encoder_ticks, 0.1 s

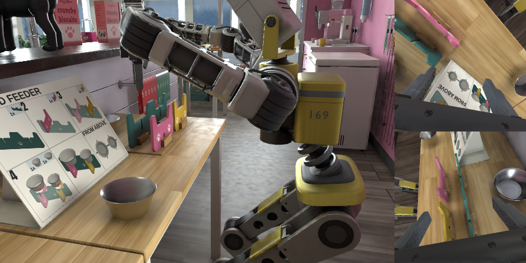R joints 121 47 -121 45 -24 101 -88, 517 -324 257, -1 71 -71, 100 2 0, 110. L joints 119 11 -93 73 -64 101 -86, 450 18 245, 0 0 -100, -50 87 0, 85. Torso joints 231. Base. Camera 17 911 408, 26 -92 -31, -96 -26 -2
3428,2578,673,2564,1771,3202,1051,110,3405,2177,995,2877,1325,3200,1064,85,231,0,0,2048

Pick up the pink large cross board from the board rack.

3428,2578,673,2564,1771,3202,1051,110,3399,2158,982,2883,1328,3176,1171,80,231,0,0,2048
